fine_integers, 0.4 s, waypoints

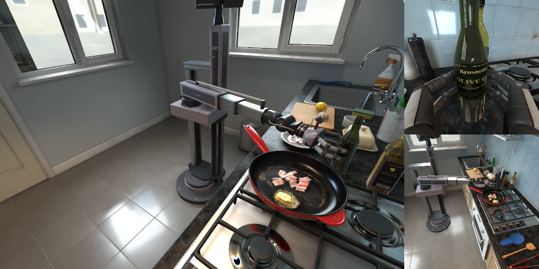R 299 946 78, 26 96 -11, 97 -26 0, 46, tips 18 -31 146, 18 31 146, -18 30 146, -18 -31 146. Camera 1074 855 510, -69 -51 -51, -58 81 -3
29937,94574,7798,-14866,-11423,-13371,4550,1843,-3098,14633,1842,3053,14627,-1842,3042,14630,-1842,-3113,14629

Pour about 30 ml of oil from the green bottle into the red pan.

29935,94539,10658,-14799,-11478,-13311,3105,1843,-596,13779,1842,-588,13256,-1842,-593,13256,-1842,499,13256
